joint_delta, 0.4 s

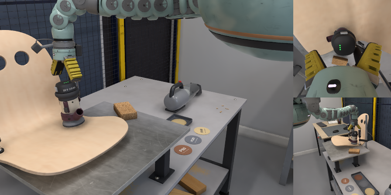R joints -46 27 -16 4 1 -32 134, 397 466 357, -8 3 -100, 83 55 -5, 87. Torso joints 773. Camera -492 372 631, 91 -18 -37, -19 -98 1

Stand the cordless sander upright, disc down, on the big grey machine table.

R473498522489509521503500
